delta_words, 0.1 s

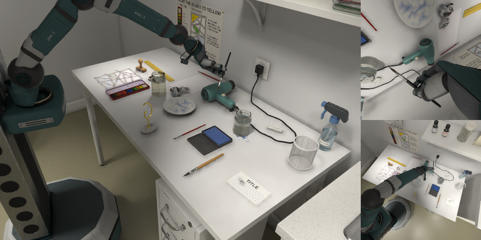R 178 505 1068, 92 28 -29, 1 70 71, 3, tips 16 36 124, 24 54 126, 7 54 125. Base. Camera 717, 0 58 81, 100 -1 0

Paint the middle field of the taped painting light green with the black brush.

R right 33 up 5 near 27 tipaway 5 cw 5 tipright 6 close 3t502514496i498493497m499494497 B500500500
